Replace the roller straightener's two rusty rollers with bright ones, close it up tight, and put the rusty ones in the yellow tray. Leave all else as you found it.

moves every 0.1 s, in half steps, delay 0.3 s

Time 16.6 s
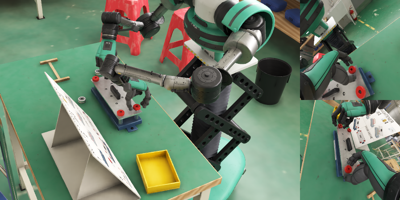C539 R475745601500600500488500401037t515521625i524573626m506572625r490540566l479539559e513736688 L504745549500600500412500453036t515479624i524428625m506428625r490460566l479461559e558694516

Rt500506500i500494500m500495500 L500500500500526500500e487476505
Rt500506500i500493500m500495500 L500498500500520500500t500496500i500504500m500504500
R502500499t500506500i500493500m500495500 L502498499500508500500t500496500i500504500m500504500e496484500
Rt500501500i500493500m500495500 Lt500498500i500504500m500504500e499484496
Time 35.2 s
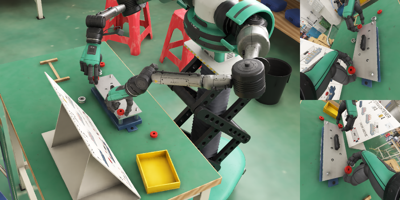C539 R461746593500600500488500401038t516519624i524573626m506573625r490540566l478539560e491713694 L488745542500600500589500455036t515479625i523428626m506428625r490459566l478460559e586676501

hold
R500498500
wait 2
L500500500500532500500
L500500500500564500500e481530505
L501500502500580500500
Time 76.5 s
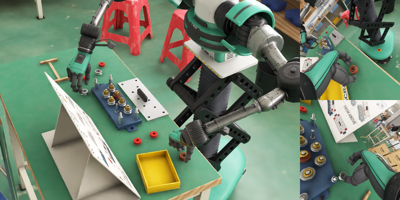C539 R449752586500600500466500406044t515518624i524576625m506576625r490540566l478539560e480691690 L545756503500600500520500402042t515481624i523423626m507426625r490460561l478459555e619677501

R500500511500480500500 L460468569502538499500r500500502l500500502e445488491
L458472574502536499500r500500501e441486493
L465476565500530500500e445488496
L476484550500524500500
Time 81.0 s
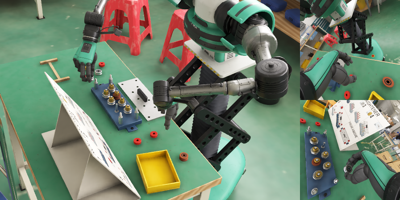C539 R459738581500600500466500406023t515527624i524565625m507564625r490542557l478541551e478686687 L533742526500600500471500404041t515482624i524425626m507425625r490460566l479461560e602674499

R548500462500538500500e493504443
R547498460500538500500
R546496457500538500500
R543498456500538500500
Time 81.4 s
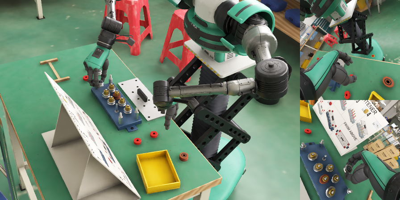C539 R469738572500600500441500419023t515527624i524565625m507564625r490542556l478542551e477688676 L533742526500600500471500404041t515482624i524425626m507425625r490460566l479461560e602674499

R543502456500538500500
R539516463500534500500
R534530472500526500500
R520536484502514499500e510512464
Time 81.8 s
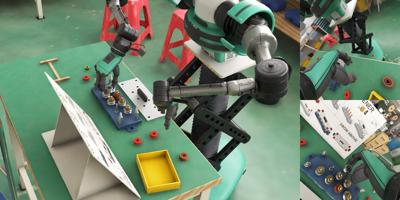C539 R478738563500600499421500439023t515527624i524565625m507564625r490542556l478542551e478690660 L533742526500600500471500404041t515482624i524425626m507425625r490460566l479461560e602674499

R509534495
R500520500
R500506500498500501500
hold
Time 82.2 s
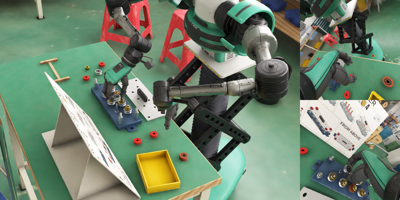C539 R484744558500600500412500452023t515527624i524565625m507564625r490542556l478542551e480693652 L533742526500600500471500404041t515482624i524425626m507425625r490460566l479461560e602674499

hold
hold
R500502500
R498504501
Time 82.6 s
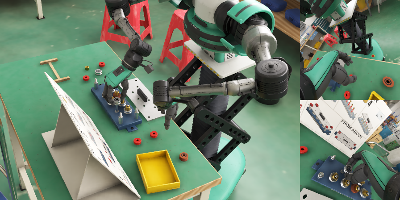C539 R484746558500600500412500453023t515527624i524565625m507564625r490542556l478542551e480694652 L533742526500600500471500404041t515482624i524425626m507425625r490460566l479461560e602674499

R497508499
R499510498
R502510499
R500510500
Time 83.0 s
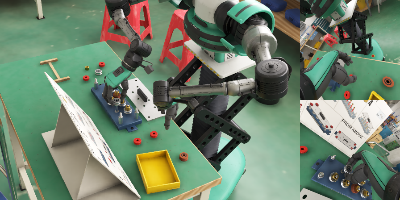C539 R484747558500600500412500453023t515527624i524565625m507564625r490542556l478542551e480694652 L533742526500600500471500404041t515482624i524425626m507425625r490460566l479461560e602674499

R499508498
hold
hold
R500512500
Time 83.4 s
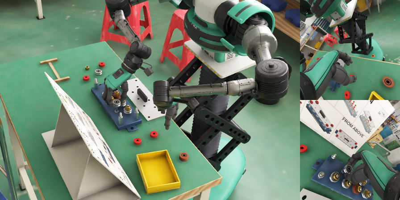C539 R484749558500600500412500453023t514527624i524565625m507564625r490542556l478542551e480695652 L533742526500600500471500404041t515482624i524425626m507425625r490460566l479461560e602674499

R500526500
R500530500
R502526499
R500518500
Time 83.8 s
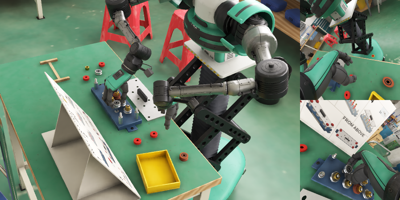C539 R484752558500600500412500452023t514527624i523565625m507564625r490542556l478542551e481697652 L533742526500600500471500404041t515482624i524425626m507425625r490460566l479461560e602674499

R500512500
hold
R500502500
hold
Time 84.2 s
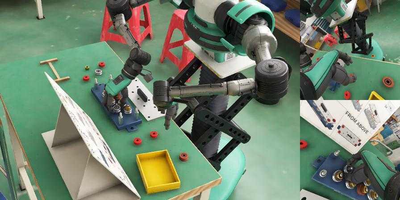C539 R484756558500600500412500452023t514527624i523565625m507564625r490542556l478542551e481699652 L533742526500600500471500404041t515482624i524425626m507425625r490460566l479461560e602674499

hold
Rt501506499i500497500m500498500
Rt500499500i500499500m500499500
Ri500501500m500501500
R499502498t500498500i500502500m500502500
Rt500498500i500503500m500503500
Rt500498500i500503500m500503500
Rt501493500i500507500m500508500r500500503l500499503
R498494501t501495500r500499504
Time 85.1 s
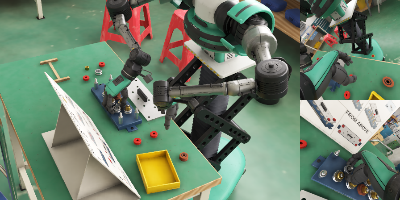C539 R484757558500600500412500452028t514524624i524567626m507566625r490542556l478542551e481699652 L533742526500600500471500404041t515482624i524425626m507425625r490460566l479461560e602674499

R497476499t501497500i500505500r500497504l501498506e497482497
R497456499r500499505l500499504
R500440500m500501500r500499504l500500503
R503434507r500501503l500500502
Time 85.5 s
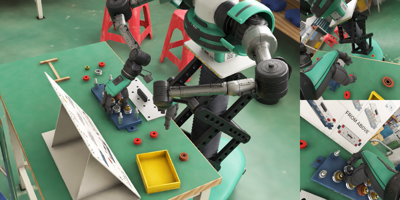C539 R484755558500600500412500453040t515519624i524574626m507574625r490541560l478540554e481697652 L533742526500600500471500404041t515482624i524425626m507425625r490460566l479461560e602674499

R502438527r500500502
R500452551r500500502
R496476574r500500502l501500501e485484566
R496496583502500499500e489490577
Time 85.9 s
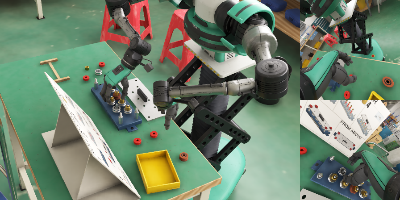C539 R484742560500600499412500452041t515519624i524575626m507575625r490540564l478540558e479692654 L533742526500600500471500404041t515482624i524425626m507425625r490460566l479461560e602674499

R497514570e497500565
R500520545l500499501
R502518521
hold
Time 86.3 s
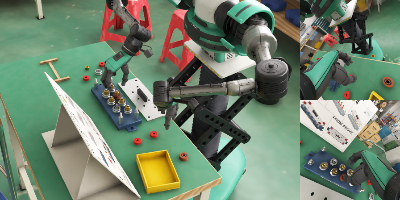C539 R483740575500600499412500453041t515519624i524575626m507575625r490540566l479540559e477690669 L533742526500600500471500404041t515482624i524425626m507425625r490460566l479461560e602674499

R500500500
hold
R500500500t500503500i500497500m500498500
R500510500t500505500i500494500m500495500
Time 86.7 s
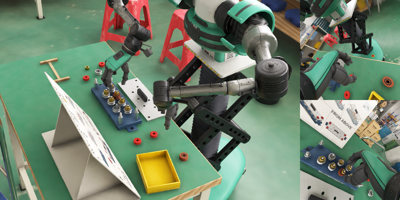C539 R483742578500600500412500452041t515519624i524575626m507575625r490540566l479539560e477691671 L533742526500600500471500404041t515482624i524425626m507425625r490460566l479461560e602674499

R500522500
R499532503t500504500m500496500
R499536503t500504500i500498500r500500499l500500499
R499530503t500501500i500499500r500499500l501500500
R501520502t500502500i500498500m500499500r500500499
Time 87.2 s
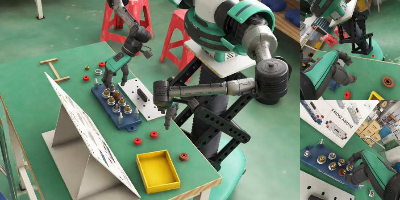C539 R483745578500600500412500452032t515523624i524569626m507570625r490540566l479539560e478693672 L533742526500600500471500404041t515482624i524425626m507425625r490460566l479461560e602674499

R500514500t500499500i500500499r500500501
R500514500i500501500
Ri500501500
hold
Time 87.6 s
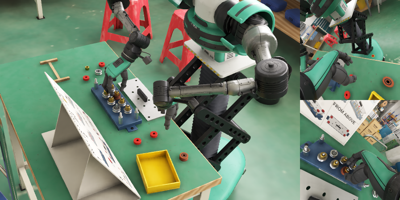C539 R483751578500600500412500452027t515526624i524567626m507568625r490540566l479539560e478695672 L533742526500600500471500404041t515482624i524425626m507425625r490460566l479461560e602674499

hold
Rt500505500i500495500m500495500
R498498501500502500500
Rt500505500i500495500m500495500
Rt500504500i500495500m500495500
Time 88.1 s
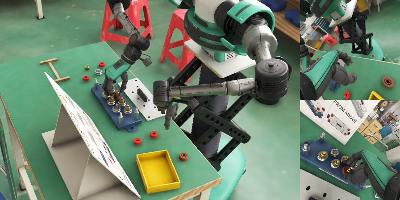C539 R483752578500600500412500452028t515525624i524568625m507568625r490540567l479539560e479696672 L533742526500600500471500404041t515482624i524425626m507425625r490460566l479461560e602674499

Rt500504500i500495500m500495500
Rt500499500i500495500m500495500
Ri500495500m500495500
R499498498500498500500i500495500m500495500
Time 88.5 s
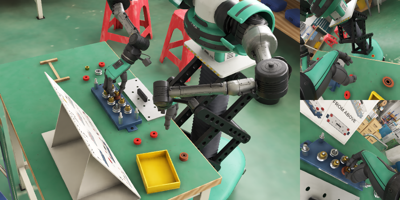C539 R483752578500600500412500453016t515530625i524561625m507561625r490540567l479539560e479696672 L533742526500600500471500404041t515482624i524425626m507425625r490460566l479461560e602674499

Ri500494500m500497500
Rt500502500i500497500m500499500
Rt500508499i499498499m499498499r500500499l500500499
R501498502t501512497i498497498m499496498r500500497l500500498
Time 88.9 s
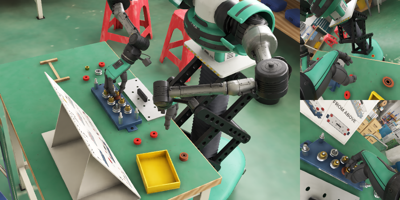C539 R482752578500600500412500452013t515528625i524556626m507556626r490540567l479539560e479696672 L533742526500600500471500404041t515482624i524425626m507425625r490460566l479461560e602674499

R501492502t501510497l500500497
R500484500t501510497i499494498m500494497r500500497
R500472500t501509498r500500497l501500497e495484498
R500464500m500494498r500500497e493478498
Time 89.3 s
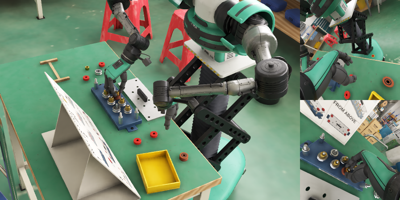C539 R483752578500600500412500452011t515530625i524556626m506556626r490540565l479539558e478696672 L533742526500600500471500404041t515482624i524425626m507425625r490460566l479461560e602674499

R500452494
R502446482t501511497r500500497l500500498
R502460450
R502482416
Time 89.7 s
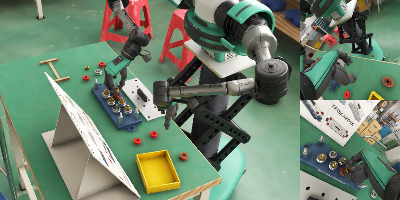C539 R482746578500600500412500452011t515529625i524555626m507555626r490540561l479539555e477692671 L533742526500600500471500404041t515482624i524425626m507425625r490460566l479461560e602674499

R503506409r500501498l500501499
R507526422t500511497l500501499e515508428
R507538457t500513497i498493498m499494497l500501499e512510459
R503536486t501514497m499493497r499501499l500501499
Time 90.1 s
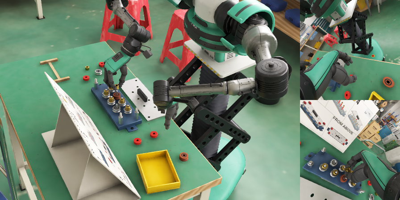C539 R483739566501600500412501452010t515530624i524555626m507555626r491540559l479539553e478691657 L533742526500600500471500404041t515482624i524425626m507425625r490460566l479461560e602674499

R501524502i498493497
R499508503r499501499l500501499
Rr500501499l500501499
hold
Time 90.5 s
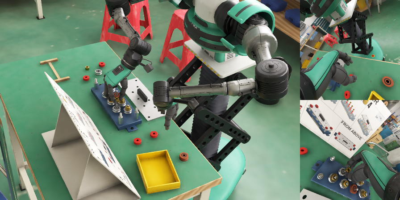C539 R484746558501600501412501452010t515530625i524555626m506555626r490541557l479540552e480694652 L533742526500600500471500404041t515482624i524425626m507425625r490460566l479461560e602674499

hold
hold
R498502501
R498504501t499513496m500494497r500501499
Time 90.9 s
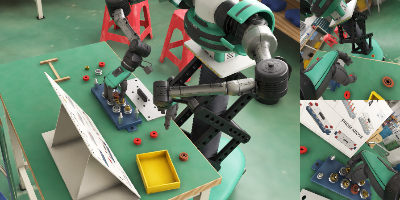C539 R484747558500600500412500452010t516530625i524555626m506554626r490542556l478542551e480694652 L533742526500600500471500404041t515482624i524425626m507425625r490460566l479461560e602674499

R500508500
R502510499
R504512499
R502510499
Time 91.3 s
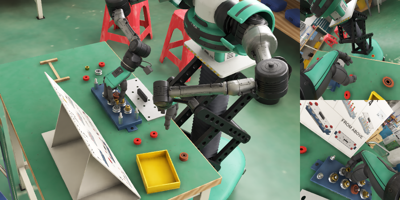C539 R483747558500600500412500452009t516531625i524555626m506554626r490542556l478542551e480694652 L533742526500600500471500404041t515482624i524425626m507425625r490460566l479461560e602674499

R500506500
hold
hold
hold
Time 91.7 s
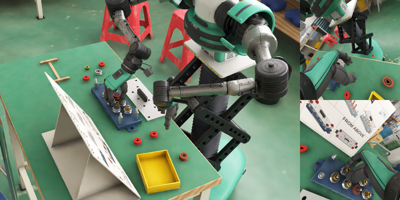C539 R484750557500600500412500452009t515531625i524555625m506554626r490543556l478542551e481695652 L533742526500600500471500404041t515482624i524425626m507425625r490460566l479461560e602674499

R503508501
R503516501
R503516501
R504510499
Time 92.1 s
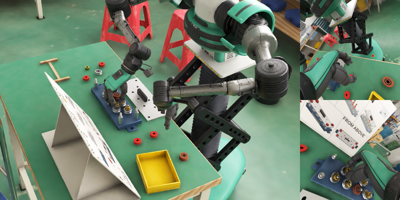C539 R484750557500600500412500452009t515531625i524555625m506554626r490543556l478542551e481696652 L533742526500600500471500404041t515482624i524425626m507425625r490460566l479461560e602674499

hold
R504506499500500500500
hold
Rt498513496i499494498
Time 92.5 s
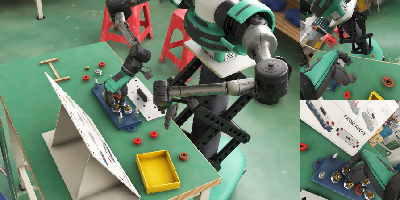C539 R484752557500600500412500453009t515531625i524555625m506554625r490543556l478542551e481696651 L533742526500600500471500404041t515482624i524425626m507425625r490460566l479461560e602674499

Rt499510497i499495499m500496498
R502504499t500503499i500498499m500498499
Rt500499500i500501500m500501500
Ri500502500m500501500
Rt500499500i500503500m500502500
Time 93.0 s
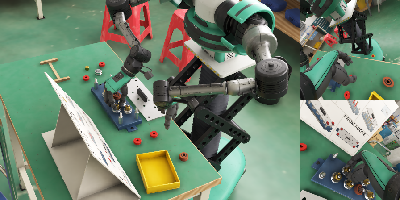C539 R484752557500600500412500453009t515530625i524554626m506554625r490543556l478542551e481697651 L533742526500600500471500404041t515482624i524425626m507425625r490460566l479461560e602674499

R503502501t501498500i500504500m500503500
R503498501t501495500i500509500m500508500r500499501l500499501 L499498503
R500476500t500491500i501517500m500517500r500499502 L488496513500506500500
R498452501500498500500i499518500m500518500r500500505l501498505 L472490528500512500500
R494434513500492500500t500496500i500509500m500510500r500499504l501499504e485464517 L459486544500518500500
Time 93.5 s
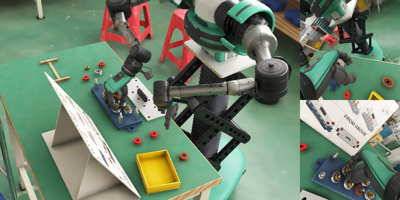C539 R484752557500600500412500453015t515527625i524557625m506557625r490543556l478542551e481697651 L533742526500600500471500404041t515482624i524425626m507425625r490460566l479461560e602674499

R489432528500486500500t500501500m500502500r500499507l501498504 L451484555500524500500e428490508
R483454545500474500500i500498500m500498500l500500504 L446486561500526500500e420488514
R478480560500466500500r500499504l500500504 L445488562500526500500e414492520
R476498571500462500500l500500502 L442494561500526500500e414498527
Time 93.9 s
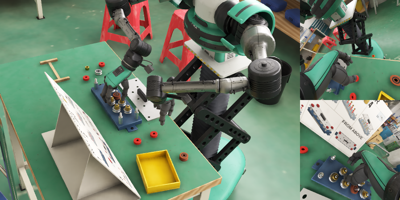C539 R483742559500600500414500449040t515520625i524574625m506575625r490541561l479540555e478690655 L526740533500600500461500408041t515482624i524425626m507425625r490460566l479461560e590673500

R474500572499460498500r500500501l500500501 L438498562501528502500e410500534
R476500571501462497500 L439500564501528502500e411504541
R478500571502462499500 L442500565500526500500e415504548
R478498571500462500500 L443496563500526500500e421504552
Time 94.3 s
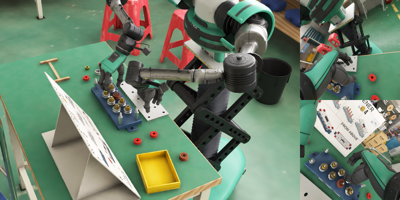C539 R479738572499600500429499429036t515522625i524572625m506573625r490540565l478539559e477687676 L514738546500600500444500417041t515482624i524425626m507425625r490460566l479461560e571672505

R479498573500462500500 L443496565501526502500e422502560
R480502572499462498500 L445502564501526502500e426506565
R477498569499460498500 L443500563499528503500
R477502569502460499500 L441504563498528501500
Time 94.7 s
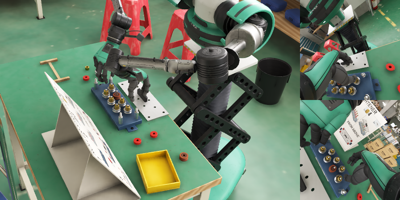C539 R474738587500600500452500412036t515522625i524572625m506573625r490540566l478539559e481684696 L501738559501600500429501430041t515482624i524425626m507425625r490460566l479461560e553673517

R474500566500462500500 L440508562500526500500
R475504568500462500500 L454524548500518500500
R478508566500460500500 L471542530499512503500
R483520562502460499500 L488552513499506503500e485522534
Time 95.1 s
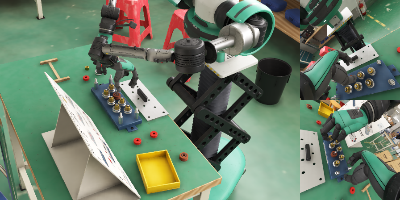C539 R469738602500600500479500402036t515522625i524572625m506573625r490540566l478539559e488682710 L489739573501600500416501446041t515482624i524425626m507425625r490460566l479461560e538676535

R484530558502460499500 L497556503e494520517
R484540558500460500500 L502548499
R483546556500462500500 L502538499
R487542544500464500500 L501526502
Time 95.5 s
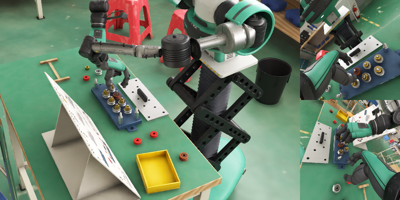C539 R464741616500600500507500400036t515522625i524572625m506573625r490540566l478539559e493682716 L483748579501600500412500453041t515482624i524425626m507425625r490460566l479461560e534681544

R492538529500468500500 L503520503
R496522512502480499500 L502512499
R498508501502492499500 L499504498
hold
